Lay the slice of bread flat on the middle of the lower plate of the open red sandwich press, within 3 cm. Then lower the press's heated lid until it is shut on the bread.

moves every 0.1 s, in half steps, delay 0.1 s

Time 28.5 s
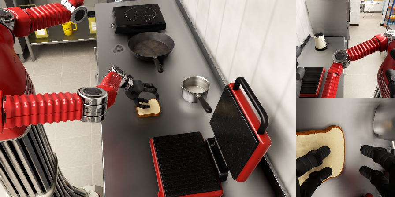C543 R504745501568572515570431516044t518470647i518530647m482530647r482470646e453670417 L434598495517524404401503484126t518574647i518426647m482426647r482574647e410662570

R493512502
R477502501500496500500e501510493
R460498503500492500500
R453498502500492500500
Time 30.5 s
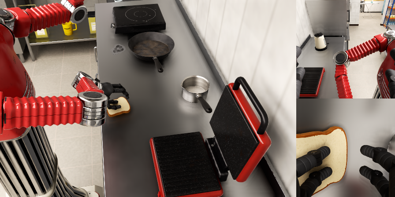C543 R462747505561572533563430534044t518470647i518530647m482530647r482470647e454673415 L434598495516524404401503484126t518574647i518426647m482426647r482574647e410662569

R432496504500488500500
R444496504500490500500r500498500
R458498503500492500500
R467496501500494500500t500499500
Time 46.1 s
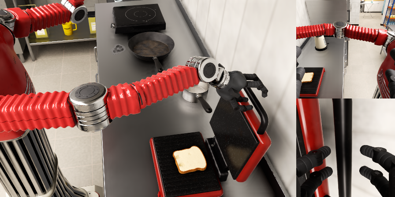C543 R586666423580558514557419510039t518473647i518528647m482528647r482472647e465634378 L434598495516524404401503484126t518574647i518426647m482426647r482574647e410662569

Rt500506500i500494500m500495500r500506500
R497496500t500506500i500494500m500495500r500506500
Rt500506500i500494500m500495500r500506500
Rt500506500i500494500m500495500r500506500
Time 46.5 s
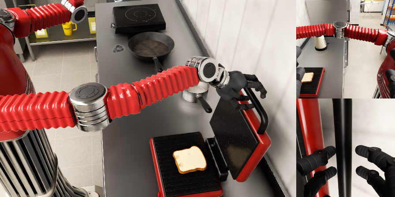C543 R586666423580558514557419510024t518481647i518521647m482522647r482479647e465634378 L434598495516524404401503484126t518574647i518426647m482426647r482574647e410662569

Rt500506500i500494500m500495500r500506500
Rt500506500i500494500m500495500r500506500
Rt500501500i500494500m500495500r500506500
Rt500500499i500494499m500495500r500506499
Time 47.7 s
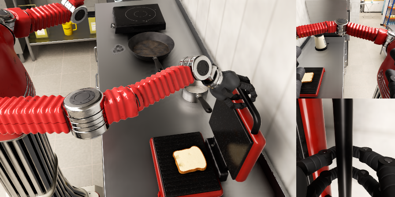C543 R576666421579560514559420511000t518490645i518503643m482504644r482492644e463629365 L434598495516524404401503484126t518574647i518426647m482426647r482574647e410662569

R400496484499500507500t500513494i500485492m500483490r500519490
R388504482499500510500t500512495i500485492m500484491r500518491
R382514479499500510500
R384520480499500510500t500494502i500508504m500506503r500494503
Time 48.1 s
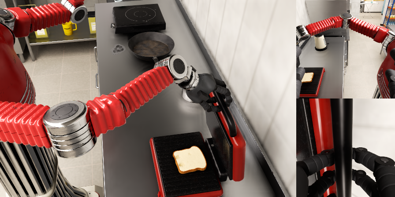C543 R555668417576564513563423511000t518490645i518501643m482503643r482493644e456625348 L434598495516524404401503484126t518574647i518426647m482426647r482574647e410662569

R388530482498500511500t500495502m500502503
R393538483498500511500
R395548483498500511500i500503501m500500501r500499501e474506453
R401556482499500510500t500508497i500491496m500493496r500510496e476512458
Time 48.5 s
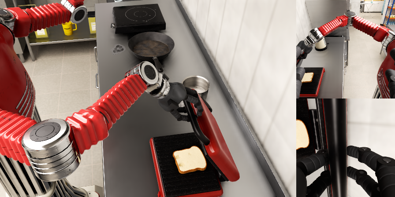C543 R533677414571569512568428512009t518483647i518509646m482505646r482488646e450626336 L434598495516524404401503484126t518574647i518426647m482426647r482574647e410662569

R405564483499500510500t500515493i500481491m500485491r500519491e479518463
R410570484498500511500t500519492i500477488m500480488r500523488
R416576487498500511500t500514493i500484491
R423578488499500510500t500514494
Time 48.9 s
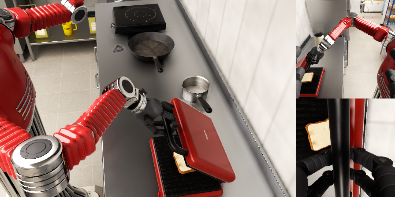C543 R516692411567574512573432513000t518489645i518499642m482503644r482492645e447631329 L434598495516524404401503484126t518574647i518426647m482426647r482574647e410662569

R427586489499500510500i500485492
R434592490498500511500
R443596492498500511500t500515493r500521489e503540497
R450596493499500510500m500481490e508538507
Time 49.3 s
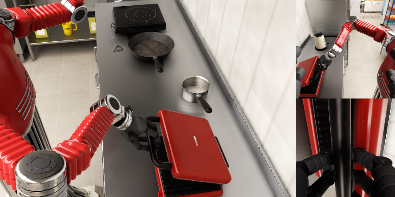C543 R503712409561578510577438513000t518489645i518500643m482503644r482492645e447640327 L434598495516524404401503484126t518574647i518426647m482426647r482574647e410662569

R460594494499500510500i500484491
R469586496498500509500
R477572499499498507500
R483560498500498506500t500497501i500506503m500504502r500496502
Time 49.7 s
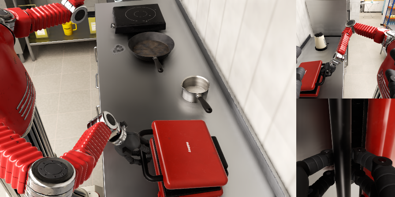C543 R497731408557582509580442514000t518490645i518500643m482502644r482493645e448648329 L434598495516524404401503484126t518574647i518426647m482426647r482574647e410662569

R487538499t500504498i500497499m500496498r500505498
R490524499500500503500t500510495i500488494m500487493r500515493
Rt500515493i500478487m500478488r500523488
Ri500479488m500479488
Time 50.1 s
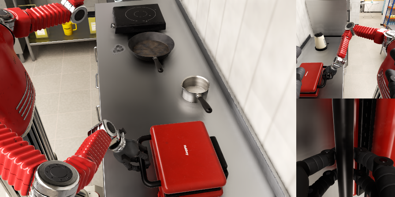C543 R496738408556583510581443514000t518491645i518502645m482504645r482493645e449651330 L434598495516524404401503484126t518574647i518426647m482426647r482574647e410662569

R498502499t500513494
Rm500479488
hold
Rr500520489
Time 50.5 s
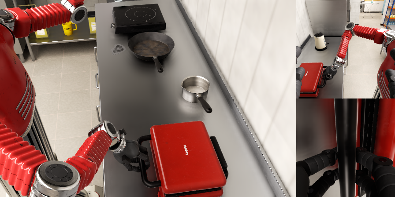C543 R496738408555583510582444514000t518491645i518502645m482503645r482493645e449652330 L434598495516524404401503484126t518574647i518426647m482426647r482574647e410662569

R499498502t500505497i500490494m500489494r500511494
R497500500t500492501i500510500m500509500r500494500
Rt500483502i500523502m500522502r500482502
Rt500483502i500524503m500523502r500481502
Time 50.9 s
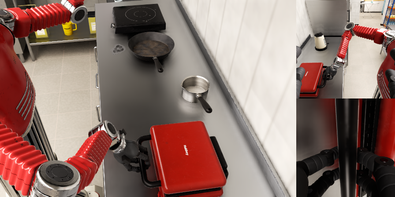C543 R496739408555583510582444514018t518480646i518514646m482515646r482484646e449652331 L434598495516524404401503484126t518574647i518426647m482426647r482574647e410662569

R496490499i500518502
R490480499
R480466496
R473452495
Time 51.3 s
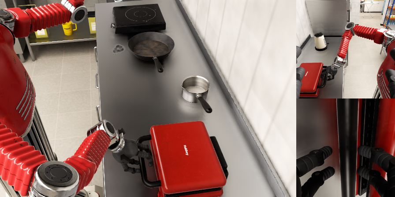C543 R494736407555583510582444514038t518473647i518527647m482527647r482473647e448651329 L434598495516524404401503484126t518574647i518426647m482426647r482574647e410662569

R473442497500500497500
R480436504501500496500
R495426514501500493500e500468500
R511420523501500493500e509460511
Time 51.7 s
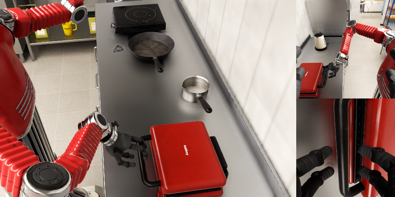C543 R490723408558581510580441513038t518473647i518527647m482527647r482473647e446645326 L434598495516524404401503484126t518574647i518426647m482426647r482574647e410662569

R522426530501500493500
R526438528500500494500
R524452521500500494500
R520462517
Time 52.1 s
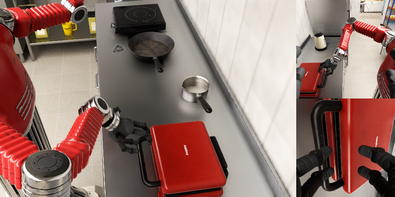C543 R496710414562578511577438513038t518473647i518527647m482527647r482473647e449639330 L434598495516524404401503484126t518574647i518426647m482426647r482574647e410662569

R509480508
R503490503501500498500
hold
R497496500
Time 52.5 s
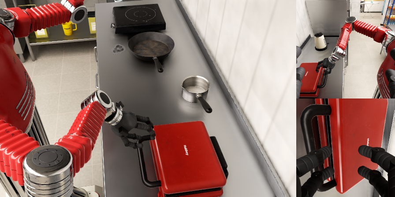C543 R497708415562578511576437513038t518473647i518527647m482527647r482473647e449638331 L434598495516524404401503484126t518574647i518426647m482426647r482574647e410662569

hold
hold
hold
hold
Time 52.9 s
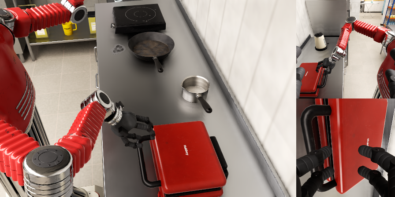C543 R497708415562578511576437513038t518473647i518527647m482527647r482473647e449638331 L434598495516524404401503484126t518574647i518426647m482426647r482574647e410662570

hold
hold
hold
hold
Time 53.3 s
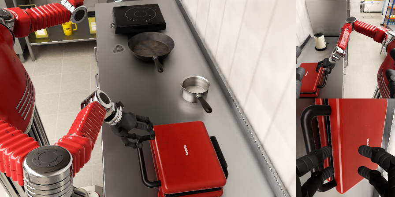C543 R497708415562578511576437513038t518473647i518527647m482527647r482473647e449638331 L434598495516524404401503484126t518574647i518426647m482426647r482574647e410662570

hold
hold
hold
hold
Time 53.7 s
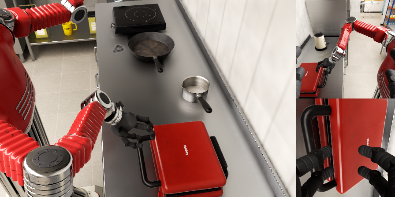C543 R497708415562578511576437513038t518473647i518527647m482527647r482473647e449638331 L434598495516524404401503484126t518574647i518426647m482426647r482574647e410662570

done
